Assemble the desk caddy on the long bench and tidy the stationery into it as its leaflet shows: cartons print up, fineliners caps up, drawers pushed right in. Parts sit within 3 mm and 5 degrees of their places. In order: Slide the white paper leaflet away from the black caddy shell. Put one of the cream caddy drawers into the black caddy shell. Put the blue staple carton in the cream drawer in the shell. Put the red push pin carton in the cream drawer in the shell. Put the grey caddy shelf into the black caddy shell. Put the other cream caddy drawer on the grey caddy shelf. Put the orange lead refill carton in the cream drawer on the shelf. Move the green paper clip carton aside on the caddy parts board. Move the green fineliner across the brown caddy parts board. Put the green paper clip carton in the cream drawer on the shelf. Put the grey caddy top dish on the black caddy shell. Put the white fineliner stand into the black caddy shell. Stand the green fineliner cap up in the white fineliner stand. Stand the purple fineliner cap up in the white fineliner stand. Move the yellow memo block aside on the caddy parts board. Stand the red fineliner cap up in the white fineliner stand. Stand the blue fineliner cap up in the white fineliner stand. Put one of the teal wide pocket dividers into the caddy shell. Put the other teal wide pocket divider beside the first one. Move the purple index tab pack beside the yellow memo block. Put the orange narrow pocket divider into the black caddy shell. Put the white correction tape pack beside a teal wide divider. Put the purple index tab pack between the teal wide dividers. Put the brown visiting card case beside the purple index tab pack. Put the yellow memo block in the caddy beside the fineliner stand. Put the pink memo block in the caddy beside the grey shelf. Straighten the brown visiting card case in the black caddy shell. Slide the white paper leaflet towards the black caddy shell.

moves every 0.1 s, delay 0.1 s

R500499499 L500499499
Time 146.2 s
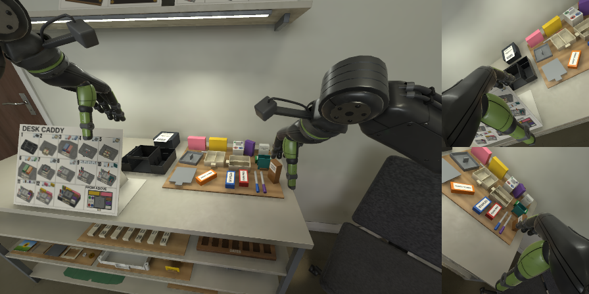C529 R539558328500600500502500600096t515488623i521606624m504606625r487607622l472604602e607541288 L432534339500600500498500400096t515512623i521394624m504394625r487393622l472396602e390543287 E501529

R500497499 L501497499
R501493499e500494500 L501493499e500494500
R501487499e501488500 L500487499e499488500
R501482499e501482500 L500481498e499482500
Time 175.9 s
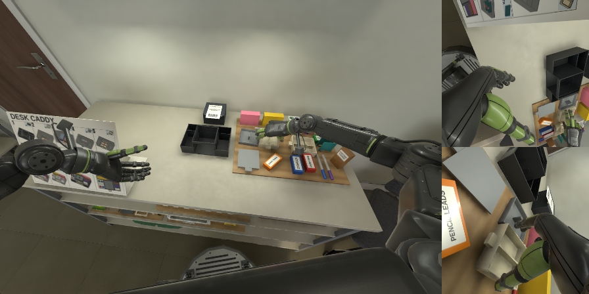C550 R561639380510589544403500523096t516489623i524604625m506607625r490540566l478539560e612571293 L440603324588524540529405493096t515512623i521394624m504394625r487393622l472396602e367563236 E492550

Ri500502499
Rt500498499
Rt500499500
Ri500504499
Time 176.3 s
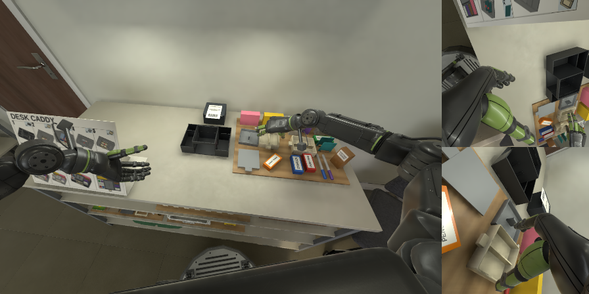C550 R561635380510589544403500523096t516489623i524602626m506607625r490540566l478539560e613569292 L440603324588524540529405493096t515512623i521394624m504394625r487393622l472396602e367563236 E492550

hold
hold
hold
hold
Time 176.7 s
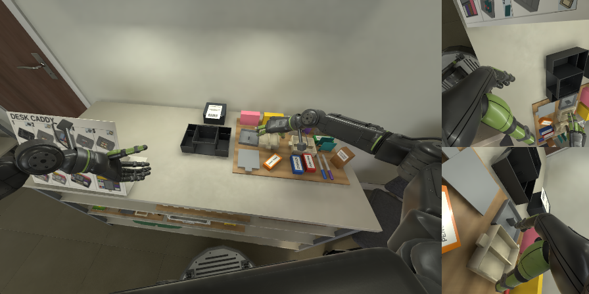C550 R561635380510589544403500523096t515488623i524605625m506607625r490540566l478539560e613569292 L440603324588524540529405493096t515512623i521394624m504394625r487393622l472396602e367563236 E492550

R501501497
R502505495
R501514496
R499521499
R499521500
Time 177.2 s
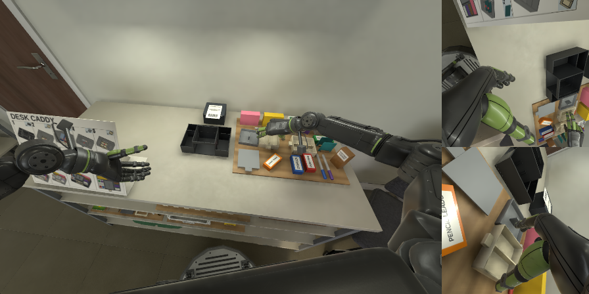C550 R561640379510589544403500523096t515488623i524605625m506607625r490540566l478539560e612572292 L440603324588524540529405493096t515512623i521394624m504394625r487393622l472396602e367563236 E492550

R499517500e494507504
R500509499
R500503499
hold
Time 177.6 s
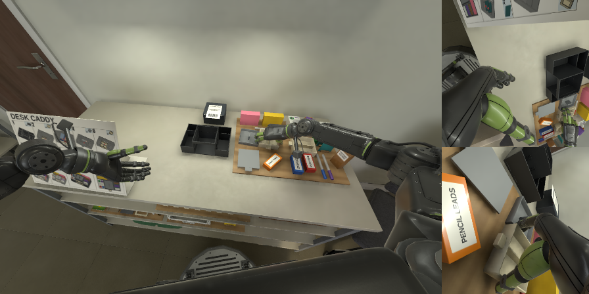C550 R561645380510589544403500523096t515486622i524607624m506607625r490540566l478539560e611574293 L440603324588524540529405493096t515512623i521394624m504394625r487393622l472396602e367563236 E492550

Rt500503501
hold
Rt501504501
hold
R501501499500499500500
Rt501504501i500498500
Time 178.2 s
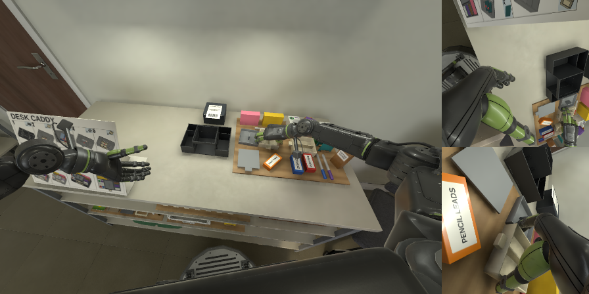C550 R561645380510589544403500523096t515486622i524607624m506607625r490540566l478539560e610574293 L440603324588524540529405493096t515512623i521394624m504394625r487393622l472396602e367563236 E492550

Rt501504502
R501499498
R502491498t501505502i501498501
R503482499
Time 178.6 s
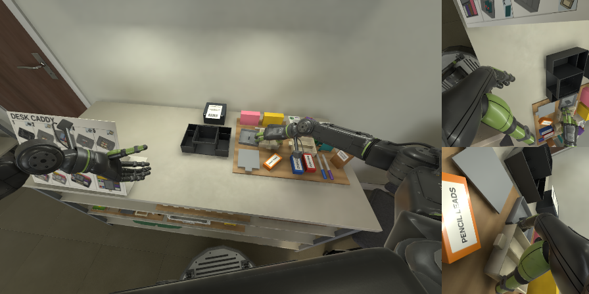C550 R561645380509589544402499522096t515485622i523606624m506607625r490540566l478539560e611574293 L440603324588524540529405493096t515512623i521394624m504394625r487393622l472396602e368563236 E492550

R501473499t501507502
R500473498t500504501
R500483498t500498499i500501499
R500494499t499496499
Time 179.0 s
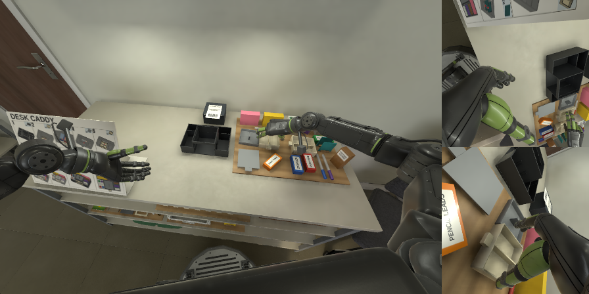C550 R561636379510589544402500522096t516492624i524604625m506607625r490540566l478539560e613570292 L440603324588524540529405493096t515512623i521394624m504394625r487393622l472396602e367563236 E492550

hold
hold
hold
hold
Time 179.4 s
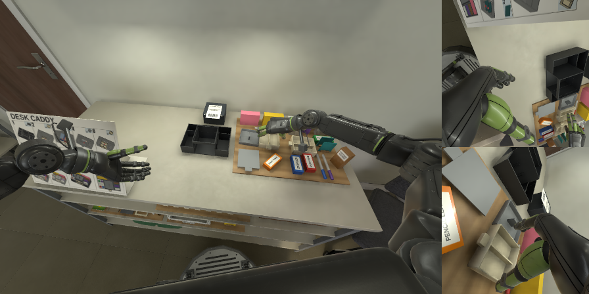C550 R561635379510589544402500522096t515488623i524601626m506607625r490540566l478539560e613569292 L440603324588524540529405493096t515512623i521394624m504394625r487393622l472396602e367563236 E492550

hold
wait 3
R500502498
R501507497500499500500
R501515498
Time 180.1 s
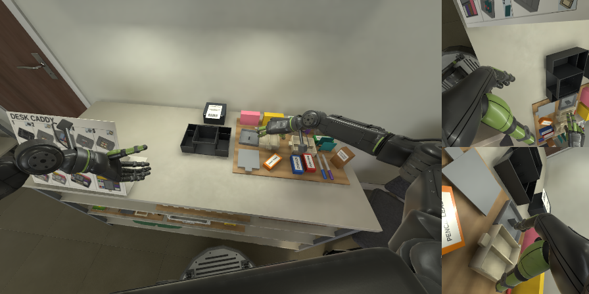C550 R561636379510589544402500522096t515488623i524601626m506607625r490540566l478539560e613569292 L440603324588524540529405493096t515512623i521394624m504394625r487393622l472396602e367563236 E492550

R500520500
R500521499
R499516498e495506504
R500509498i500504498
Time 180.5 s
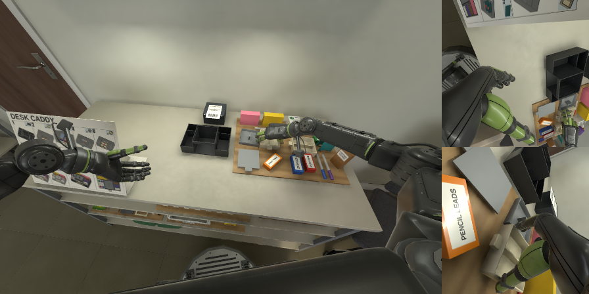C550 R561644379509589545402499521096t514485622i523604625m506607625r490540566l478539560e611574293 L440603324588524540529405493096t515512623i521394624m504394625r487393622l472396602e367563236 E492550

Ri501503499
Rt502504502i501503499
Rt503505502
Rt503505502
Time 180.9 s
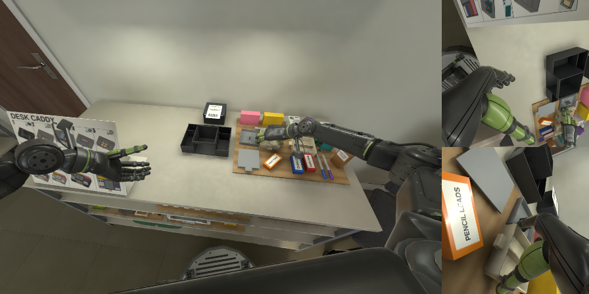C550 R561645379509589544402500521096t513485622i523607624m506607625r490540566l478539560e611574293 L440603324588524540529405493096t515512623i521394624m504394625r487393622l472396602e367563236 E492550

Rt503506502
Rt503506502
Ri501499500
Rt503505502
Ri501498501
R500499499t503506502
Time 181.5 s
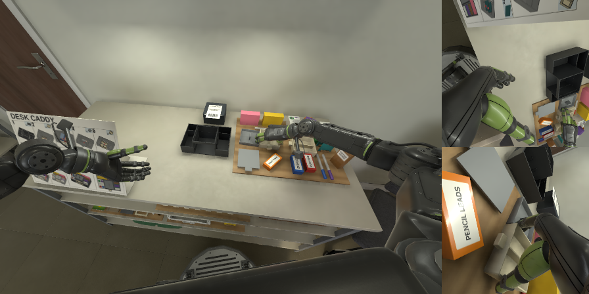C550 R561645379509589544402500521096t515486622i524607624m506607625r490540566l478539560e611574293 L440603324588524540529405493096t515512623i521394624m504394625r487393622l472396602e367563236 E492550

R500491498t503508503i500498501
R499481498
R500474499
R500474498t499499499
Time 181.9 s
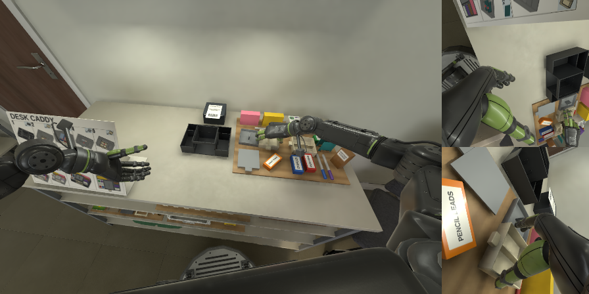C550 R561640379509589544402500521096t517492624i524605624m506607625r490540566l478539560e612572292 L440603324588524540529405493096t515512623i521394624m504394625r487393622l472396602e367563236 E492550

R500483498t498496499i500501500
Rt498496499
R500499499t499497499
hold
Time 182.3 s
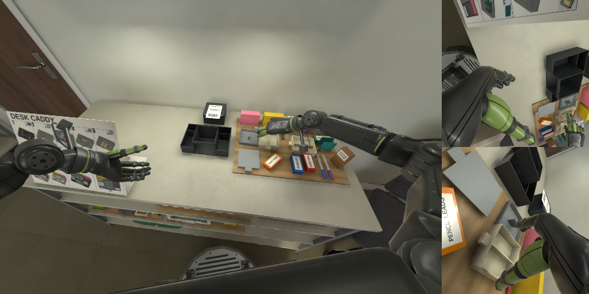C550 R561635379509589544402500521096t516489624i524605625m506607625r490540566l478539560e614569291 L440603324588524540529405493096t515512623i521394624m504394625r487393622l472396602e367563236 E492550

Rt499506501i500494501m500493500
Rt499516501i500488500m500487500
Rt500516501i500490500m500487500
Rt500512500i500494498m500487500
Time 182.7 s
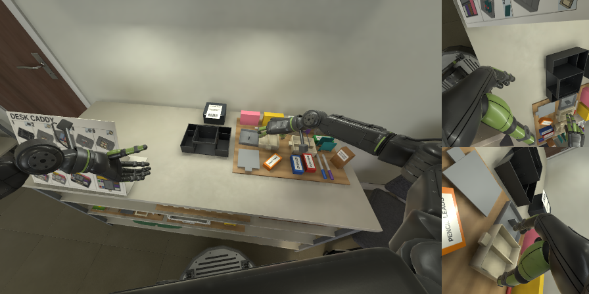C550 R561635378509589544402500521082t515499625i524594627m506597625r490540566l478539560e614569291 L440603324588524540529405493096t515512623i521394624m504394625r487393622l472396602e367563236 E492550

Rt500512500i500491499m500488500
Rt500514500i500488500m500488500
Rt500513500i500487500m500488500
Rt500510500i500487500m500488500
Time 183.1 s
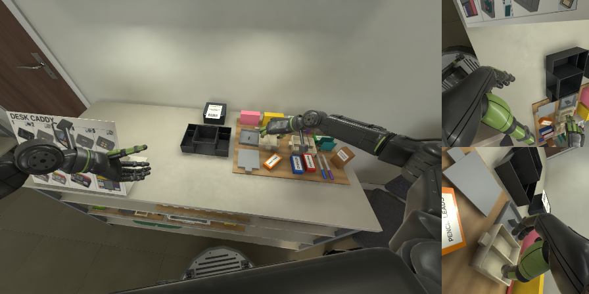C550 R561635378509589544402500521053t515515625i524583625m506582625r490540566l478539560e614569291 L440603324588524540529405493096t515512623i521394624m504394625r487393622l472396602e367563236 E492550

Rt500509500i500488500m500488500
Rt500509500i500488500m500488500
Rt500503500i500496500m500496500
Rt501508498i499496499m500496499r500500499l500500499
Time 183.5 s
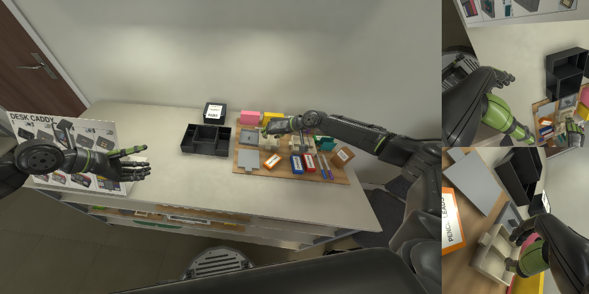C550 R561635379509589544402500521026t515526625i524568625m506567625r490540566l478539560e614569291 L440603324588524540529405493096t515512623i521394624m504394625r487393622l472396602e367563236 E492550

Rt500503500i500496500m500497500r499500500l501500500
Rt501509498i499495499m500495499r500500499l501500499
Rt502520493i499490497m500490496r500500497l500501498
Rt500504499i500498499m500498499r501500500l500501500
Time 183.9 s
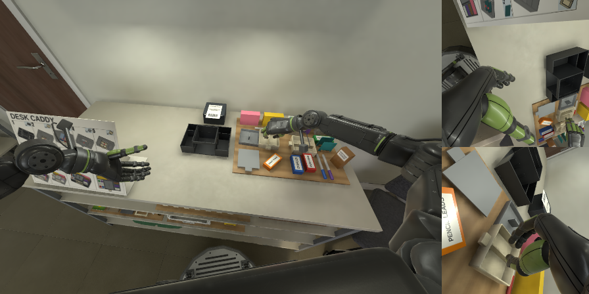C550 R561635378509589544402500521009t516537622i523561624m506561623r490540565l479539558e614569291 L440603324588524540529405493096t515512623i521394624m504394625r487393622l472396602e367563236 E492550

Rt501510497i500495499m500495499r500500498l500500499
Rt499492503i501505502m500503502r500500502l500499501
Rt500503499i500499500m500497500r499501499l500500499
Rt499488504i501504502m500505502r500500502l500500501
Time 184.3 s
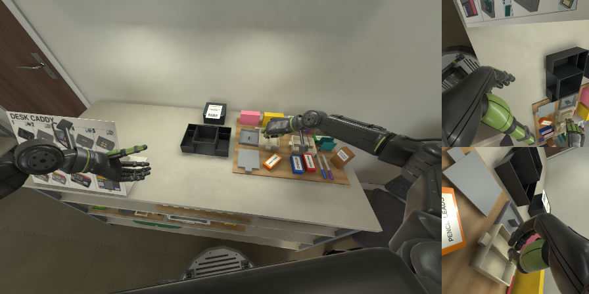C550 R561635378509589544402500521005t516540621i523560624m506559623r490540565l478539558e614569291 L440603324588524540529405493096t515512623i521394624m504394625r487393622l472396602e367563236 E492550

hold
hold
Ri500501500
R500501499
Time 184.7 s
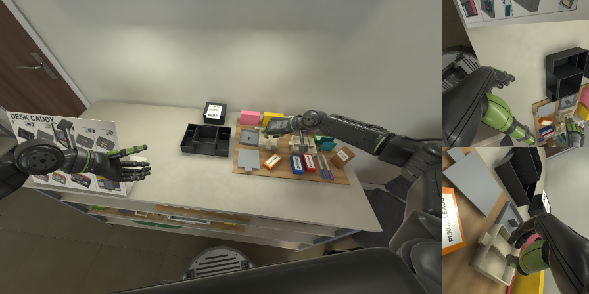C550 R561635378509589544402500521017t515531625i524563626m506563625r490540566l478539559e614569291 L440603324588524540529405493096t515512623i521394624m504394625r487393622l472396602e367563236 E492550

R499512499
R499522499500499500500
R499524500
R499519500
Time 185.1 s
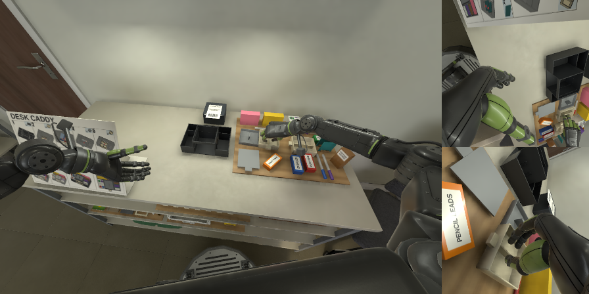C550 R561642379509589544402500520018t515530625i524563625m506563625r490540566l478539559e612572292 L440603324588524540529405493096t515512623i521394624m504394625r487393622l472396602e367563236 E492550

R499511499
hold
hold
hold
Rt500505499i500497500m500497500
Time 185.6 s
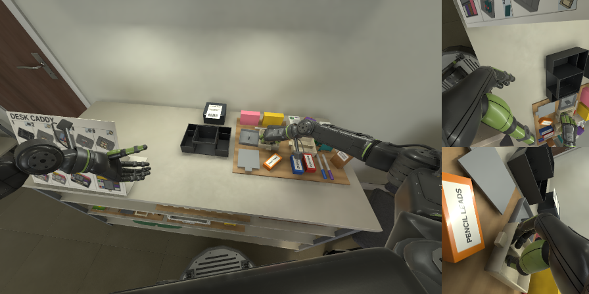C550 R561646379509589544402500520018t515530625i524563625m506563625r490540566l478539559e611575292 L440602324588524540529405493096t515512623i521394624m504394625r487393622l472396602e367563236 E492550

Rt500507499i500495500m500496500
Rt500506500m500495500
Rt500504500i500495500m500495500
Rt500503500i500495500m500495500
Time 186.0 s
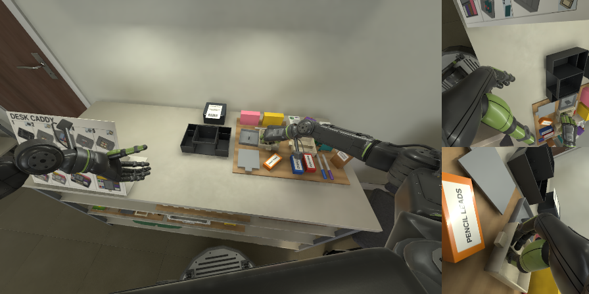C550 R561646379509589544402500520008t515536624i524559625m506559625r490540566l478539559e611575292 L440603324588524540529405493096t515512623i521394624m504394625r487393622l472396602e367563236 E492550

Rt500504500i500495500m500495500
Rt500499500i500495500m500495500
Rt500501500i500498500m500499500
Rt501510497i499496498m500497498r500500498l501500499
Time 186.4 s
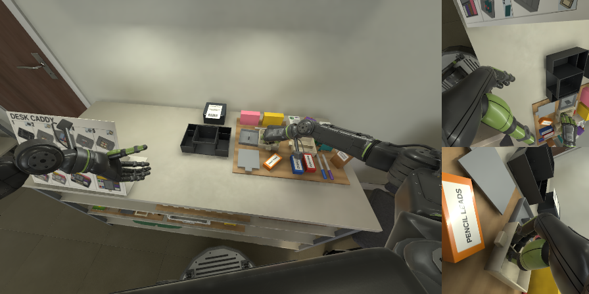C550 R561646379509589544402500520002t515537625i524553626m506553626r490540566l478539559e611575292 L440603324588524540529405493096t515512623i521394624m504394625r487393622l472396602e367563236 E492550

Rt502519493i498494497m500494496r500500497l501500497
R500498499t502521491i498492496m499492495
R500490499r500500497e502492501
R500480498t501519492i497489496m499490495r500500497l500500498
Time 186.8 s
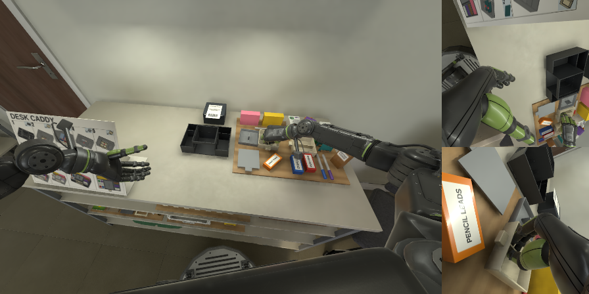C550 R560646378509589544402500520000t516541624i524553625m506553625r490540563l479539556e611575292 L440603324588524540529405493096t515512623i521394624m504394625r487393622l472396602e367563236 E492550

R500474498l500500498
R500473498r500500497l500501498
R500480499
Rt502519492r500501497l500501498
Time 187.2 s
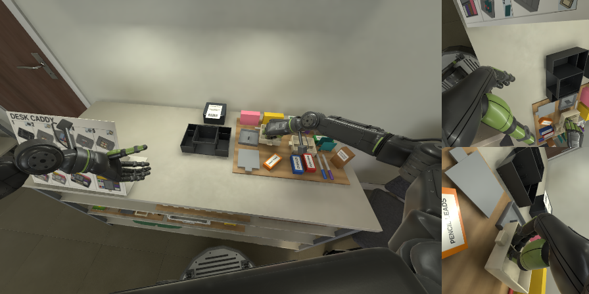C550 R560635378509589545402500520000t515540624i523553625m506553625r491540560l479540554e613569292 L440602324588524540529405493096t515512623i521394624m504394625r487393622l472396602e367563236 E492550

hold
hold
R489493487499498499500r499501498l500501498
R478488473498496499500
